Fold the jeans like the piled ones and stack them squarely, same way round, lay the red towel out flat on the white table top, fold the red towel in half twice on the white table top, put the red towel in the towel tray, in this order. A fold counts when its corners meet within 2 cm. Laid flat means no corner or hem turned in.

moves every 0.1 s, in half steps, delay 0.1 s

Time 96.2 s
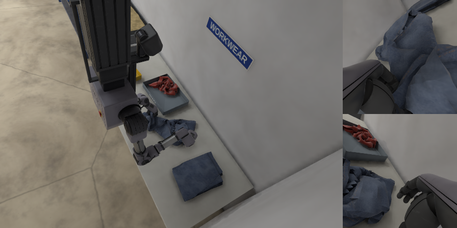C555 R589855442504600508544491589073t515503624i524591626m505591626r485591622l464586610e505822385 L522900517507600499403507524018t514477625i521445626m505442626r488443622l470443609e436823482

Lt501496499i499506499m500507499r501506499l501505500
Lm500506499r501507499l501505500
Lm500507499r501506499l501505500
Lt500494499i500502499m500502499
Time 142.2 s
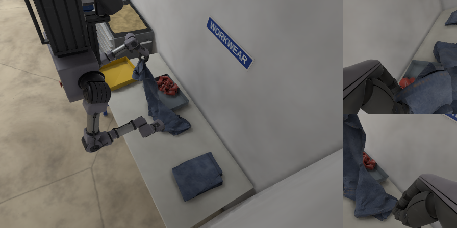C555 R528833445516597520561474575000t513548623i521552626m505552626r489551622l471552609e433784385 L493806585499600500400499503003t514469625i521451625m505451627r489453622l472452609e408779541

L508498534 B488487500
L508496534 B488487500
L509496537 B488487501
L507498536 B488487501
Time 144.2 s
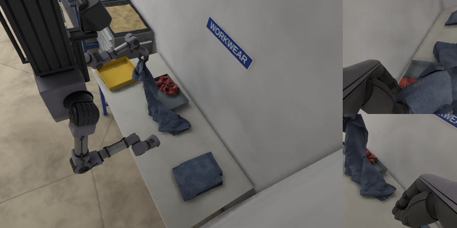C555 R521833416516597520561474575000t513548623i521552626m505552626r489551622l471552609e425784356 L493806584500600500400500503003t514469625i521451625m505451627r489453622l472452609e415764529

L501498514 B496495501
L502498513 B496496501
L501498510 B496497500
L502498508 B497497499
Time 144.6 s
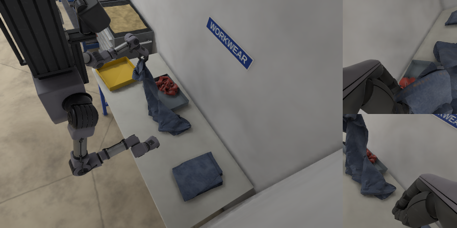C555 R520833413516597520561474575000t513548623i521552626m505552626r489551622l471552609e425784353 L492806585499600501400499503003t514469625i521451625m505451627r489453622l472452609e416761527

L503496506
B499499500
L501496503
hold
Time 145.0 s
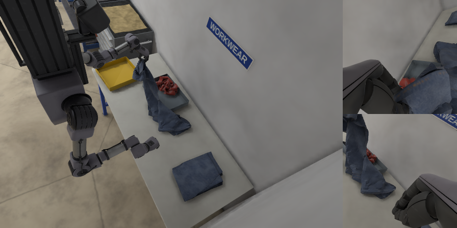C555 R520833412516597520561474575000t513548623i521552626m505552626r489551622l471552609e424784352 L493805585500600501400499503003t514469625i521451625m505451627r489453622l472452609e417760527

L499498502
hold
hold
hold
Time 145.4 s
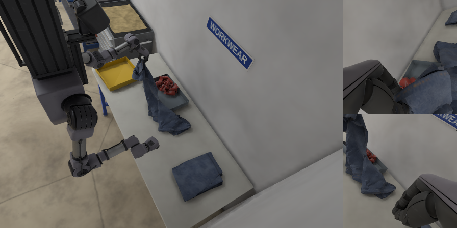C555 R520833412516597520561474575000t513548623i521552626m505552626r489551622l471552609e424784352 L493806585499600501400499503003t514469625i521451625m505451627r489453622l472452609e416760527

hold
L501492498501500498500
Rt503511496i499493498m500499499r499506502l499506501 L507468488500500491500
Rt501481504i502519503m500523503r498524505l495524502 L514442476500500484500
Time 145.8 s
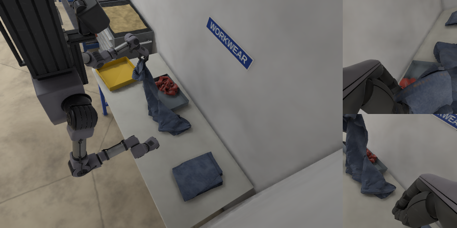C555 R520833412516597520561474575000t513548623i521552626m505552626r489551622l471552609e424784352 L493805584501600501400501503003t514469625i521451625m505451627r489453622l472452609e416761527

Rt498455503i504541501m500541502r496546502l491543497 L519430471500498479500
Rt500449502i504546499m500549498r496545498 L517428470499498477500
Rt502457496l496519495 L517426470499498477500
Ri502520496r499513497l498511495 L517426470499500477500
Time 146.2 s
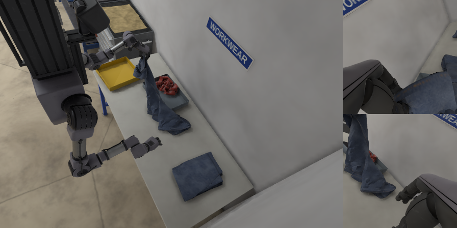C555 R520833412516597520561474575076t513504626i525592628m505598627r485598624l462594607e424784352 L497791578516599501401516502003t514469625i521451625m505450627r489453622l472452609e410765526

L520426470499500477500
L520428470498500478500
Rt500499500 L520426470499500477500
L518426469499500477500
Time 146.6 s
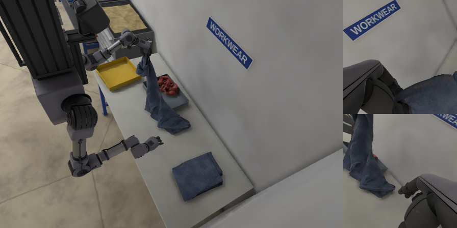C555 R520833412516597520561474575096t515487623i526603625m505606625r484606622l460602603e424784352 L502774570533594501406533502002t514468625i521451625m505450627r489453622l472452609e405767525

L518428469499498477500
L518426469499498477500
L521426468499500477500
L520428470499500477500
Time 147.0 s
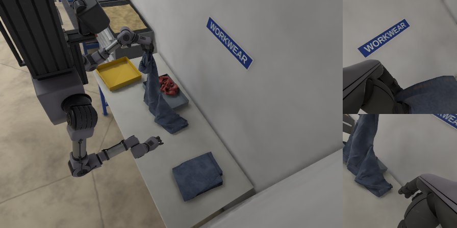C555 R520833412516597520561474575096t515488623i526603625m505606625r484606622l460602603e424784352 L506761565546589501411546500002t514468624i521451625m505450627r489453622l472452609e404768525

L521428468501500478500
R501502503501498498500 L519432467501500482500
R500504504 L522432466500500484500
R499506506503498499500 L524430463499500486500
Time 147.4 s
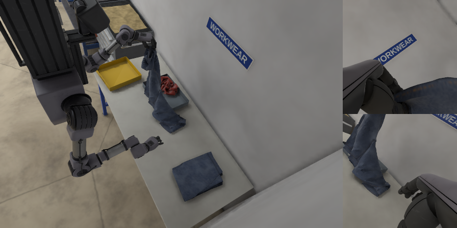C555 R520833413517596520560474575096t515488623i526603625m505606625r484606622l460602603e424785352 L511745557559580501420559501002t514468624i521451625m505450627r489453621l472452609e408768522

R501506507503496499500 L523434463500502488500
R501506505504496498500 L523432460500502488500
R501504505504496498500 L524432463500502488500
R497506505503496499500 L524430461501502487500
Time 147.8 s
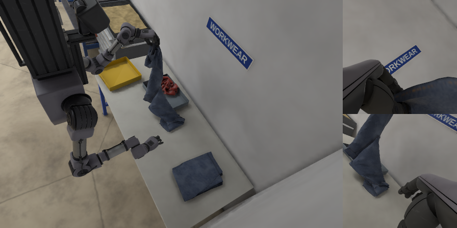C555 R520834414517596523558471576096t515488623i526603625m505606625r484606622l460602603e425785352 L515733549565576500424565501002t514468624i521451625m505450627r489453621l472452609e415767519

R499506506503496499500 L523434463501502487500
R499506506 L522432462501500487500
R500506504504498498500 L522432462500500488500
R501506507504496498500 L522434462500502488500
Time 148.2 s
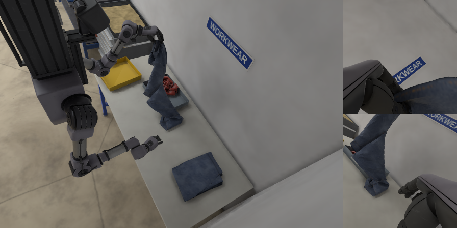C555 R520835415518595524557470577096t515488623i526603625m505606625r484606622l460602603e425785352 L520719541571570500430571502002t514468624i521450625m505450627r489453621l472452609e426765513

R500506504 L524434463501502487500
R501506507503496499500 L523434463501502487500
R499506506503496499500 L524432461498500487500
R500506504504496498500 L524430461500500488500
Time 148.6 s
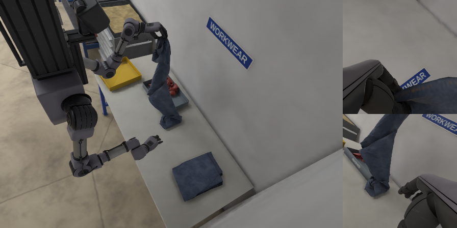C555 R519837416518595527554468578096t515488623i526603625m505606625r484606622l460602603e426785352 L526704532578563499437578502002t514468624i521450625m505450627r489453621l472452609e440759505

R499506506 L524430461501502487500
R499506506503496499500 L523430464500502488500
R500506512504496498500 L518428469499502490500
R501506514504494498500 L517424470500502491500
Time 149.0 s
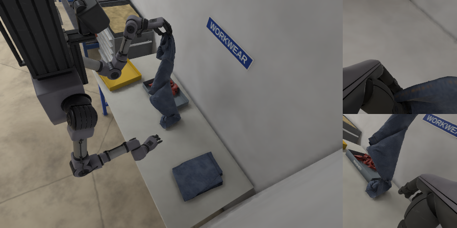C555 R519838418518594529551466579096t515488623i526603625m505606625r484606622l460602603e426785352 L531691526582558498442582502002t514468624i521450625m505450627r489454621l472452609e447754499

R501508519504494498500 L513426473500500491500
R501506519504494498500 L514426471500500491500
R499506518504494498500 L514424471499502490500
R499508518503494499500 L513424473499502490500
